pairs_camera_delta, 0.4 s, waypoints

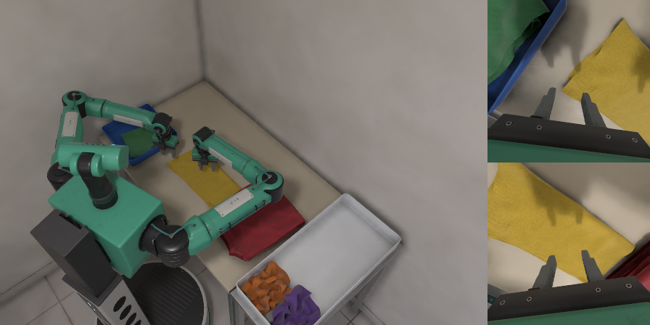R -165 24 1812, 0 61 79, 100 7 -6, 45. L -355 -42 1897, 0 61 79, 94 27 -21, 45. Base. Camera 1543, 0 -61 -79

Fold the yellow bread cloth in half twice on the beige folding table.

R: position x=+5 y=-2 z=+0 rotation rx=-0.1 ry=+1.4 rz=+1.8 | L: position x=+0 y=+1 z=+2 rotation rx=+0.3 ry=-4.2 rz=-5.5 | base forward=+0 left=+0 turn_left=+0.0
